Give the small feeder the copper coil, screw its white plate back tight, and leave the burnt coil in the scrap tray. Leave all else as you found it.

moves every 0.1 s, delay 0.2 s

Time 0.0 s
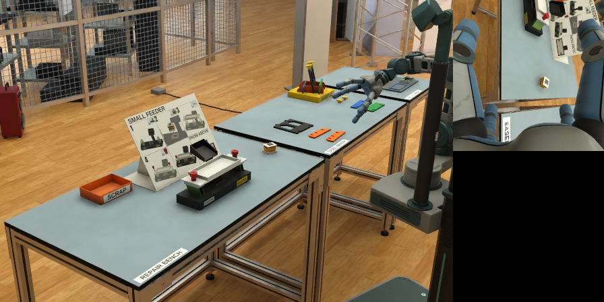C522 R621681816419550468462497592160t500407658i593500658m500593658r407500658e719639795

hold
R500497500
R500491500e500491500
R500482500e500482500
R500476500e500477500
R500474500e500478500
R500476500e500479500
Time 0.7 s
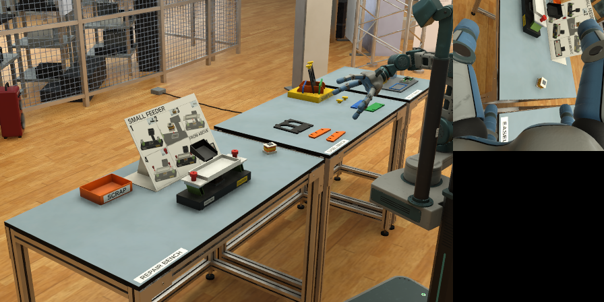C522 R621674816419550468462497592160t500407658i593500658m500593658r407500658e719633795

R500479500e500479500
R500480500e500479500
R500484500e500479500
R500491500e500485500
hold
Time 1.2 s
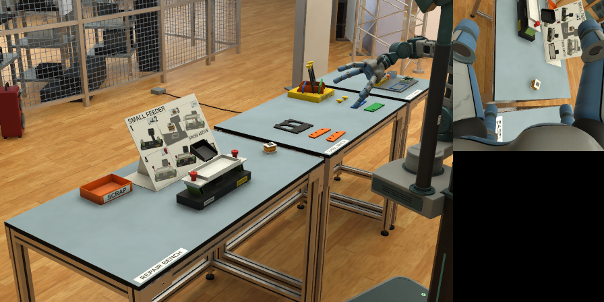C522 R621663816419550468462497592160t500407658i593500658m500593658r407500658e719622795

hold
hold
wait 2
B500500501
B500500504
B500500510
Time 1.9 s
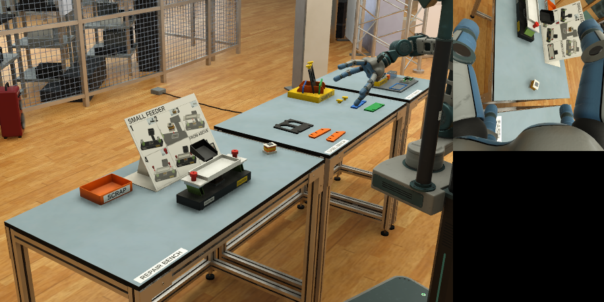C522 R621662816419550468462497592160t500407658i593500658m500593658r407500658e719620795

B500500517
B500500523
R499500500 B500500528
B500500533
B500500538
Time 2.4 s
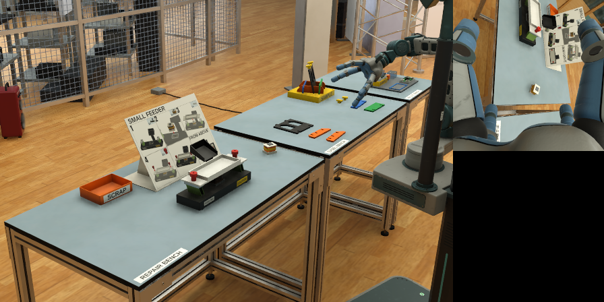C522 R618662811421550464457497590160t500407658i593500658m500593658r407500658e717620796

B500500543
R500500499 B500500548
B500500553
B500500557
B500500561
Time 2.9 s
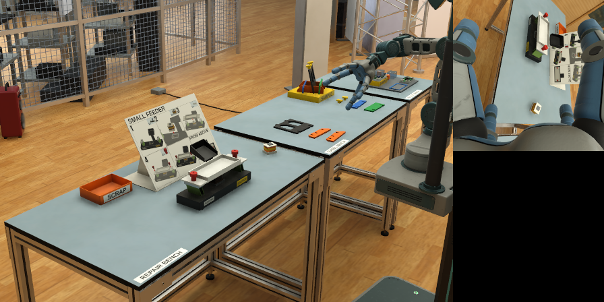C522 R610662797428550452442497582160t500407658i593500658m500593658r407500658e709620799

B500500565
B500500569
B500500572
B500500574
B500500577
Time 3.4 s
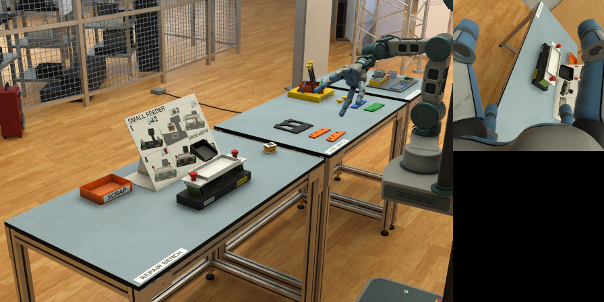C522 R602662774443550435424497565160t500407658i593500658m500593658r407500658e698620800

B500500580
B500500582
B500500583
B500500584
B500500584
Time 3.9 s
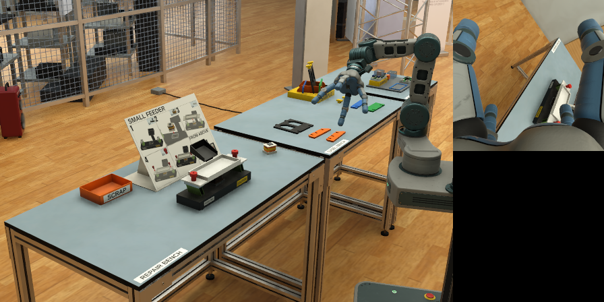C522 R601662744465550421408497539160t500407658i593500658m500593658r407500658e684620798

R500500499 B500500584
B500500584
B500500584
B500500582
B500500581
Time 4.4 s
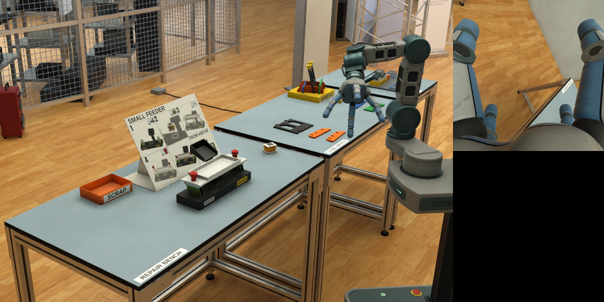C522 R609662714492550414400497508160t500407658i593500658m500593658r407500658e671620791

B500500579
B500500577
B500500574
B500500571
B500500567
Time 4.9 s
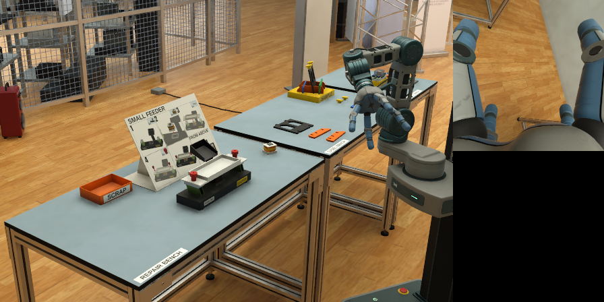C522 R626662689518550415403497477160t500407658i593500658m500593658r407500658e662620782

B500500563
B500500559
B500500555
R499500501 B500500551
B500500546
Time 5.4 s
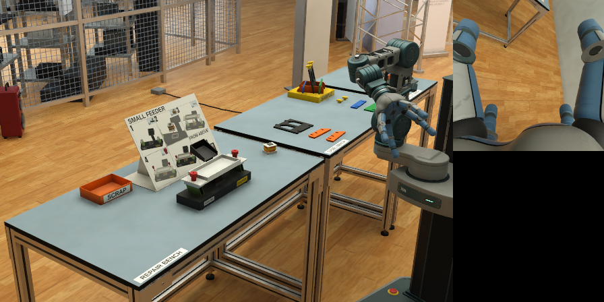C522 R645662673538550422411497454160t500407658i593500658m500593658r407500658e656620772

B500500540
B500500535
B500500530
B500500525
B500500519
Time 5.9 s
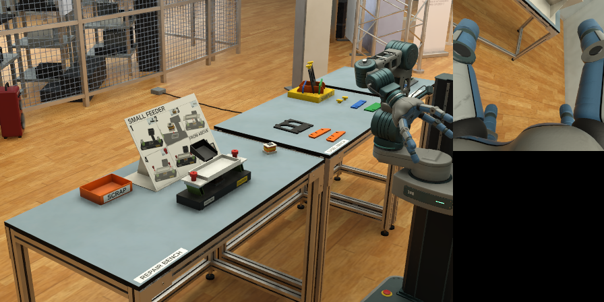C522 R658662666550550430420497440160t500407658i593500658m500593658r407500658e654620766

B500500513
R499499500 B500500507
B501500502
R500500500 B506500500
B513500499
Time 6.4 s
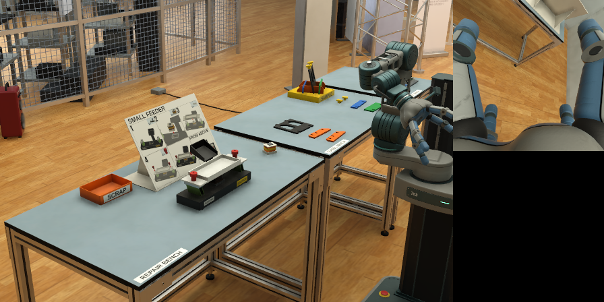C522 R663662664554550432423497436160t500407658i593500658m500593658r407500658e654620763

B521500499
B529500499
B536500500
B542500500
B549500500
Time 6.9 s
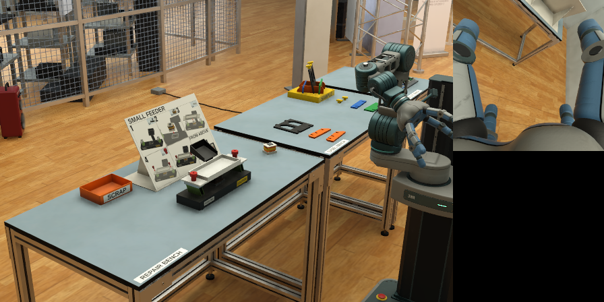C522 R656662655554550432423496436160t500407658i593500658m500593658r407500658e646620753

B554500500
B559500500
B563500500
B565500499
B567500499
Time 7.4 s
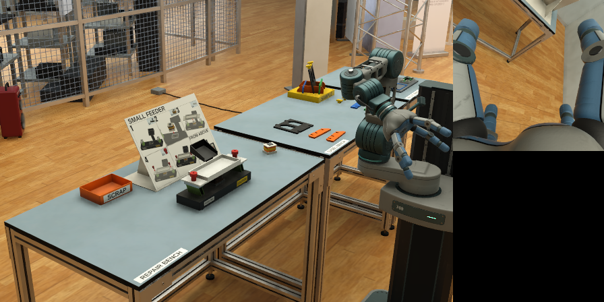C522 R639662632554550432423496436160t500407658i593500658m500593658r407500658e627620728

B569500500
B570500500
B569500500
B568500500
B565500500
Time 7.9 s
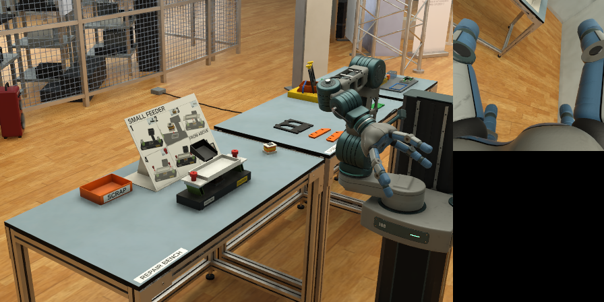C522 R616662601554550432423497436160t500407658i593500658m500593658r407500658e604620698

B562500500
B558500500
B553500500
B548500499
B542500499
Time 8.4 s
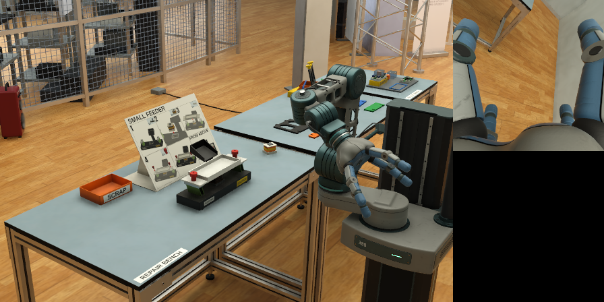C522 R595662573554550432423497436160t500407658i593500658m500593658r407500658e584620671

B535500500
B527500500
B520500500
B513500500
hold
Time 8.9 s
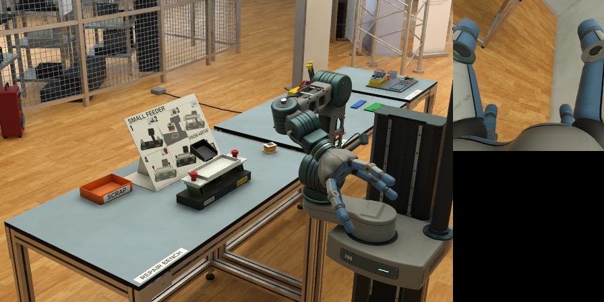C522 R583662557554550432423497436160t500407658i593500658m500593658r407500658e573620657

B501500496
B501500490
B503500482
B504500475
R499500500 B505500468
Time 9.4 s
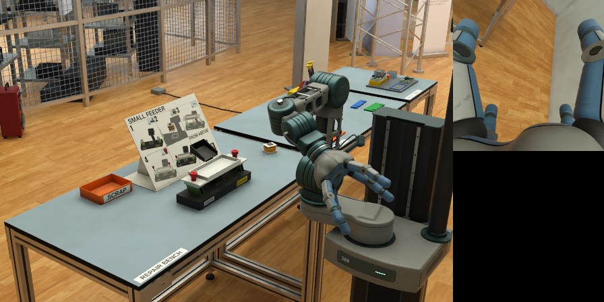C522 R579662556553550431422497438160t500407658i593500658m500593658r407500658e572620656

B507500462
R499500500 B508500455
B509499449
B510499444
B511499440
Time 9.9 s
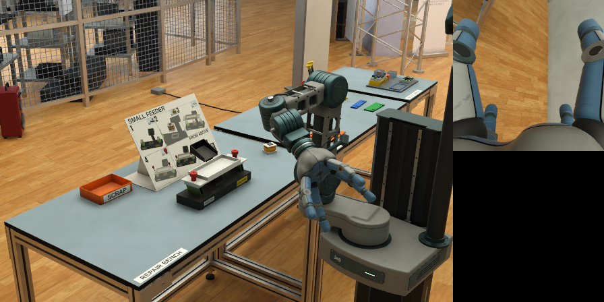C522 R564662560542550424414497450160t500407658i593500658m500593658r407500658e571620660

B511499436
B512499431
R500500501 B513499427
B514499424
B514499422
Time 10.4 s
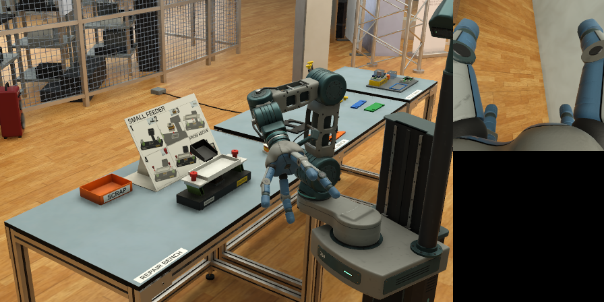C522 R540662571522550416404497473160t500407658i593500658m500593658r407500658e572620666

B514499420
B514499419
B514498418
B515498418
B515498419
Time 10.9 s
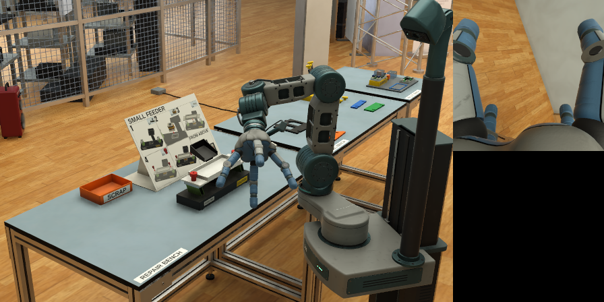C522 R514662593496550414400497503160t500407658i593500658m500593658r407500658e574620674

B514498422
B513498423
B513499426
B513499429
B512499432
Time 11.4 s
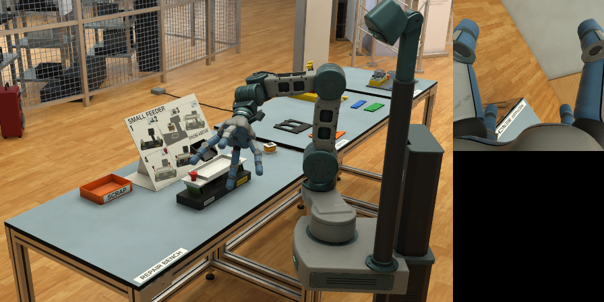C522 R497662621469550419406497534160t500407658i593500658m500593658r407500658e579620680

B511499435
B510499440
B510499445
B509499451
B507499458
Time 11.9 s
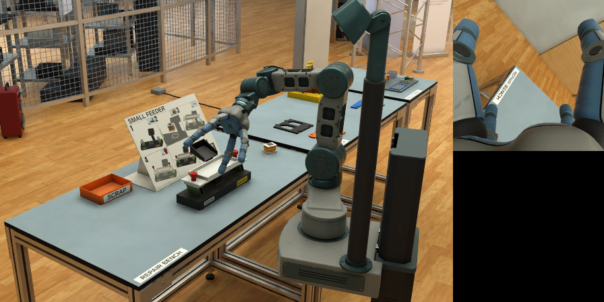C522 R490662647450550429417497556160t500407658i593500658m500593658r407500658e583620684

B506499464
B505499470
B504499476
R500500499 B503499483
B501499490
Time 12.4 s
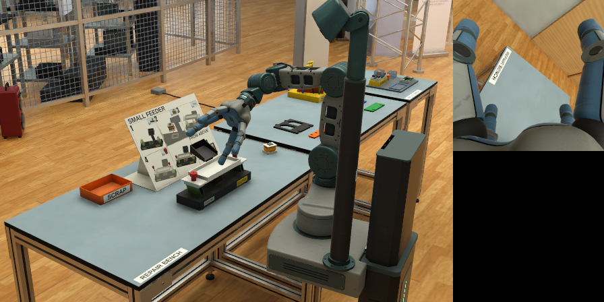C522 R489662663440550437426497567160t500407658i593500658m500593658r407500658e586620685

hold
hold
hold
R496508512497507489500t500503500i497500500m500497500r503500500 B500500500
R492517525494514476500t500512500i488500500m500488500r512500500
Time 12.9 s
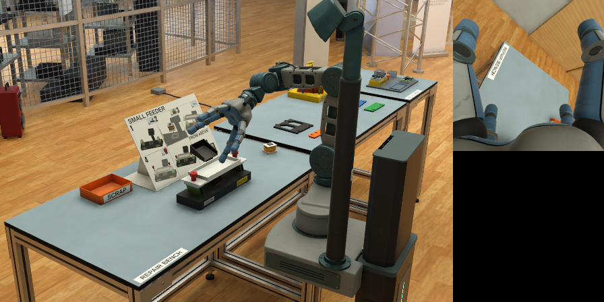C522 R489662665439550439428497569160t500407658i593500658m500593658r407500658e587620685

R488524536492521467500
R486528542492527462500t500511500i489500500m500489500r511500500
R486530545494533461500t500511499i490500499m500490499r510500499
R485531545496536463500t500511500i489500500m500489500r511500500
R485531545498538465500t500511500i489500500m500489500r511500500
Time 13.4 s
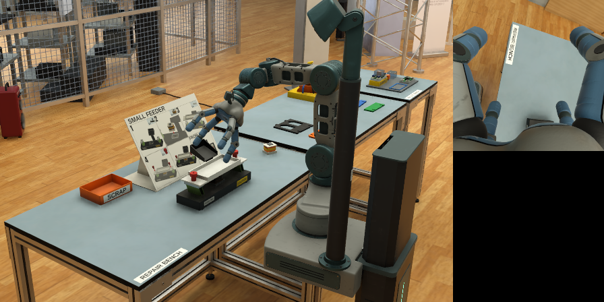C522 R484674681451572451464535587141t500420658i580500658m500580658r420500658e573621693

R485531545500539467500t500512500i489500500m500489500r511500500
R485531545503541470500t500512500i489500500m500489500r511500500
R485531545506543472500t500512500i489500500m500489500r511500500
R485530544509545475500t500512500i489500500m500489500r511500500
R485529543511544478500t500512500i489500500m500489500r511500500e464509502
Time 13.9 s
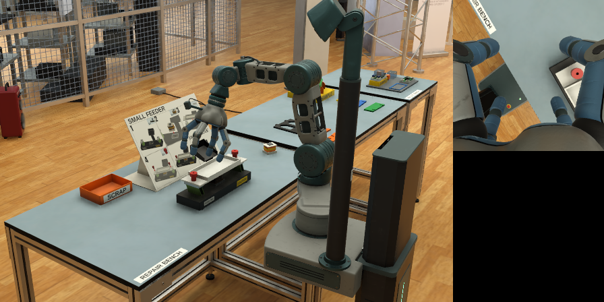C522 R477691706477594476551533580106t500439658i564500658m500564658r436500658e553623699

R489524535511536483500t500511500i488500500m500488500r512500500
R492517525510526489500t500505500i488500500m500488500r512500500
R495509512507514495500t500505499i493500499m500493499r507500499
R498503503t500519494i473500492m500473492r527500492
Rt500507499i490500498m500490498r510500498
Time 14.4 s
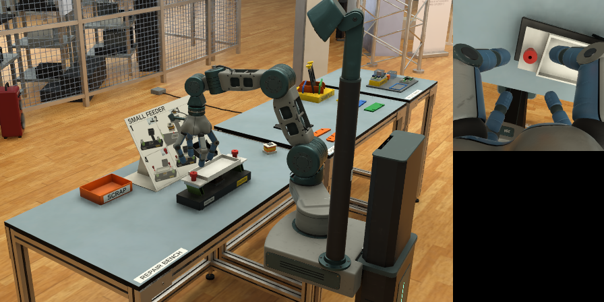C522 R471704725500600498594501534074t500454658i548500658m500548658r452500658e538627700

Rt500496501i502500501m500503501r497500501
hold
Ri509500502m500509502r491500502
Rt500500501i500500501m500500501r500500501
R498504499500504500500t500511500i489500500m500489500r511500500
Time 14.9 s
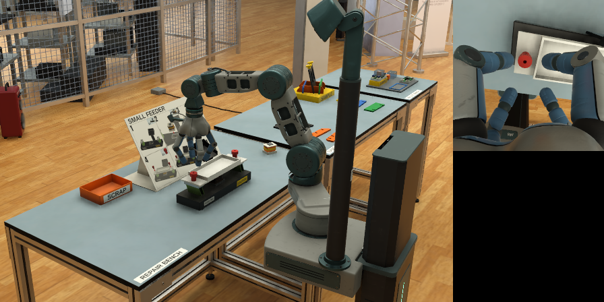C522 R471704725500600500594500533067t500457657i542500657m500542657r458500657e538627699

R495509496500509500500
R494513496500513500500t500503500i498500500m500498500r502500500
R496515497500514500500t500512496i481500493m500481493r519500493
R500516499500514500500t500504500i497500500m500496500r504500500
R501515500500514500500t500516494i476500490m500476490r524500490
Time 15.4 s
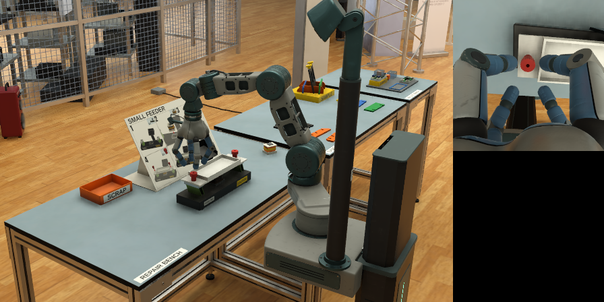C522 R469708724500600500598500519051t500465657i535500657m500535657r465500657e535628699

R500514501500514500500t500497501i504500502m500504502r496500502
R500514500500513500500t500511495i482500492m500482492r517500492
R500511500500510500500t500493503i512500505m500511505r489500505
Rt500495503
Ri515500506m500515506r485500506
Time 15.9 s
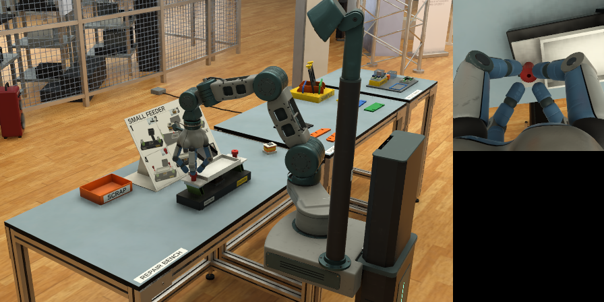C522 R470716724500600500600500494021t500477653i518500652m500518652r482500652e534628700

Ri509500504r492500503
Ri503500501m500503501r497500501
Ri499500500
Rt500501500i497500499m500499500r501500500
Rt500512500i487500500m500488500r512500500
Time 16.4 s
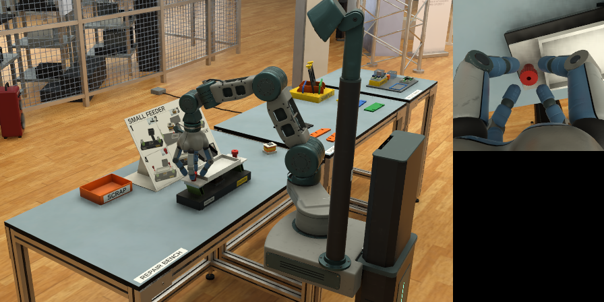C522 R470716724500600500600500492042t500470657i531500658m500531658r469500658e534628700

R500500500500499500500
R500501500500497500500t500511500i488500500m500488500r512500500
R500501500500495500500t500505497i491500496m500491496r509500496
R501501500500481500500t500520487i468500479m500469480r530500480
R501502500500461500500t500532476i453500459m500454460r545500461
R500500500500448500500t500531478i455500461m500456463r543500464
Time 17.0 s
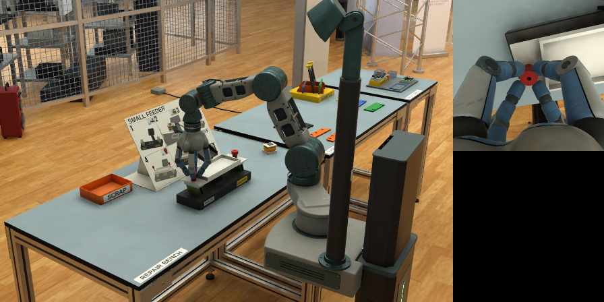C522 R470717724500600500600500500022t500480658i521500658m500521658r480500658e534629700

R500500500500445500500t500535473i450500451m500451453r548500454
R500499500500444500500t500536472i449500449m500451451r549500452e503504502
R500499500500443500500
R500499500499443500500t500535473m500450451
R500499500499444500500
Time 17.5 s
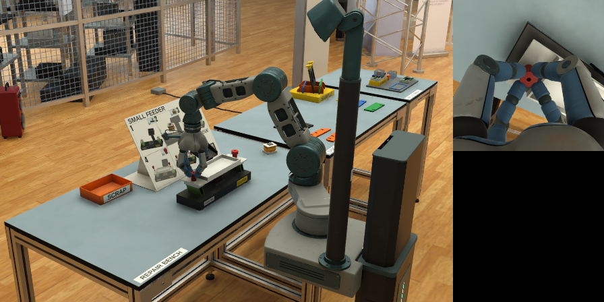C522 R470717724501600501559499581019t500481655i519500657m500519656r482500656e534630700

R500499500500444501500
R500499500500444501500
R500500500500444500500
R500500500500444499500
R500500499500444499500e501505502
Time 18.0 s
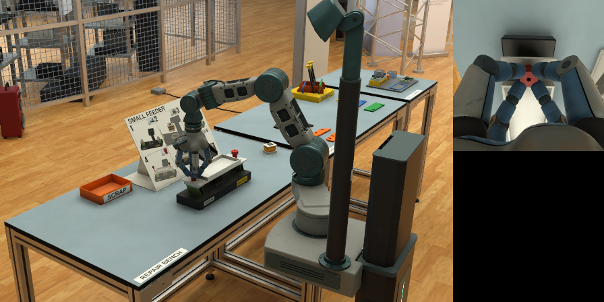C522 R470717724499600501461499592019t500481655i519500657m500519656r482500656e535630701

R500500499499444499500
R500500499499458500500
R500500499500480500500
hold
hold
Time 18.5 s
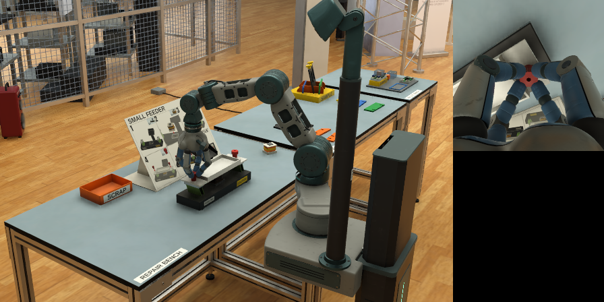C522 R470717724499600500404499529019t500481655i519500657m500519656r482500656e536631701

Rt500534475i451500452m500452454r548500455
R500499499500501499500t500518490i471500481m500472482r527500482
R500499499500503499500t500499500i501500500m500501500r499500500
R500499499500507500500t500498500i502500500m500502500r498500500
R500498499500513500500t500496500i504500500m500504500r496500500
R500499500500529500500t500492500i509500500m500508500r492500500
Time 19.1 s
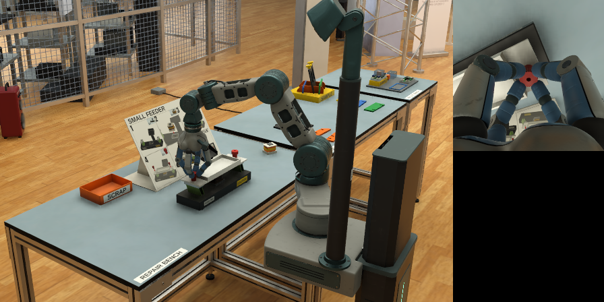C522 R470717724500600500404500529022t500480656i521500657m500521657r480500657e535631701

R500500500500545500500t500490501i509500500m500509500r491500500
R500500500500554500500t500494501i506500500m500507500
R500499500500556500500t500498501m500503500r497500500
R500500500500555500500
R500500500500555500500e500501500
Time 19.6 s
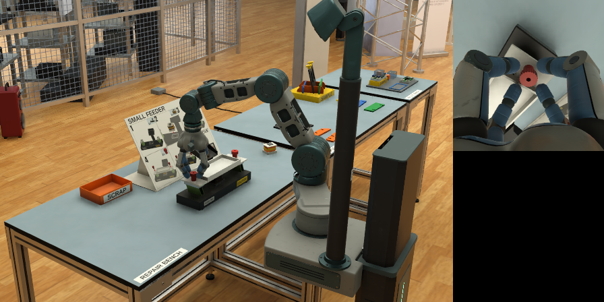C522 R469716724500600501446500584042t500470657i530500657m500530657r470500657e535630701

R500500500500555501500
R500500500500556501500
R500500500500556500500
R499500500500555500500
R500500500500555500500
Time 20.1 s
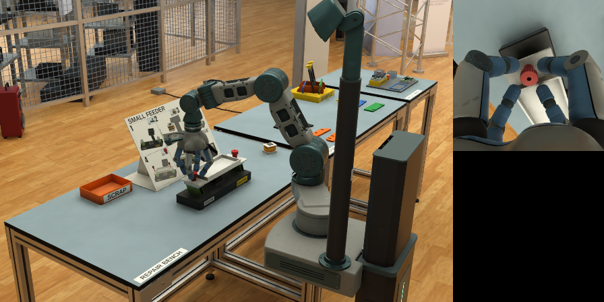C522 R470716724500600501543500590042t500470657i530500657m500530657r470500657e534629700

R500500500500555500500
R500500500500555500500e501501501
R500500500500552500500
R501499501500533500500
R500500500500512500500
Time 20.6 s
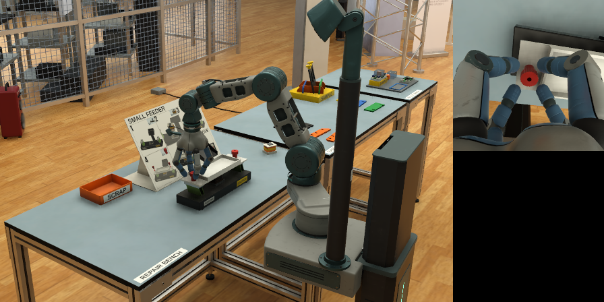C522 R469716724501600500599499512042t500470657i530500657m500530657r470500657e534629700

hold
hold
hold
Rt500511500i489500500m500489500r511500500
R500500500500499500500
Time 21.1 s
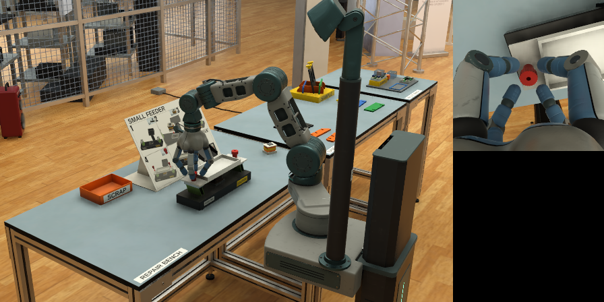C522 R470716724500600500600500492041t500470657i530500657m500530657r470500657e534629700

R500501500500496500500t500511500i489500500m500489500r511500500
R500501500500490500500t500504498i493500497m500494497r506500497
R500501500500472500500t500516490i475500484m500476485r524500485
R500501500500452500500t500529479i458500466m500459467r541500467
R500500500500442500500t500537471i449500451m500450452r550500452
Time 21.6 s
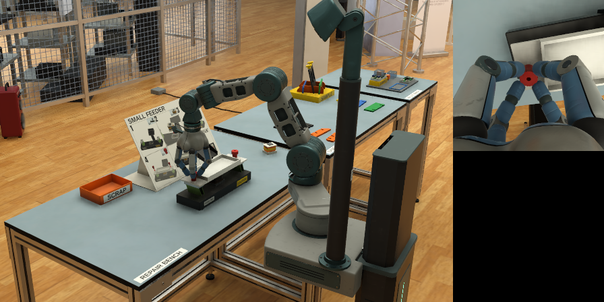C522 R469717724500600500599500512021t500480657i520500657m500520656r480500656e534629700

R500499500500440500500
R500499500500440500500t500535473
R500499500499440500500
R500499500499440500500e503504503
R500499500500440500500
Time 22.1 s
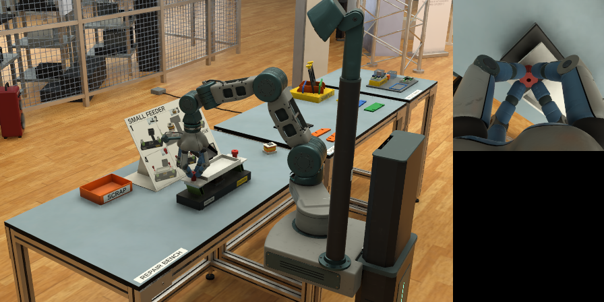C522 R469717724500600500536500593019t500482655i519500656m500519656r481500655e534629700

R500499500500440500500
R500499500500441500500
R500499500499440500500
R500499500500440500500
R499499500500440500500e501503501
